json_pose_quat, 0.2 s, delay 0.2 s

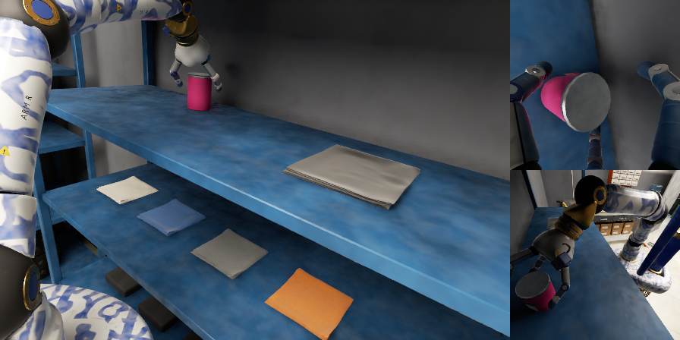R 268 668 1315, 22 71 -66, 93 6 37, 117, tips 0 -67 147, 57 33 147, -58 33 147. Camera 295 -276 1424, 15 91 -39, 99 -13 10
{"arm": {"position": [0.268, 0.668, 1.315], "rotation": [0.149, -0.571, -0.712, -0.381], "gripper": 0.117, "thumb": [0.000, -0.067, 0.147], "index": [0.057, 0.033, 0.147], "middle": [-0.058, 0.033, 0.147]}}

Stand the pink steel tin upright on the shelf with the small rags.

{"arm": {"position": [0.268, 0.668, 1.316], "rotation": [0.150, -0.570, -0.711, -0.383], "gripper": 0.093, "thumb": [0.000, -0.044, 0.147], "index": [0.058, 0.034, 0.147], "middle": [-0.037, 0.021, 0.148]}}
